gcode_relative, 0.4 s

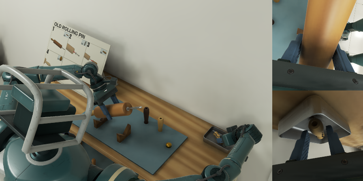R 657 -369 894, 39 51 -77, -80 60 0, 33. L 463 59 1008, -9 -57 -82, -99 15 0, 54. Base. Camera -371 -533 1957, 67 39 -63, 50 -87 -1

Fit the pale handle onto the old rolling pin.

T1 G91 G1 X-10.7 Y11.8 Z33.1 A-2.8 B1.0 C2.1 S40.0
T2 G91 G1 X0.0 Y0.0 Z0.0 A0.0 B0.0 C0.0 S43.7
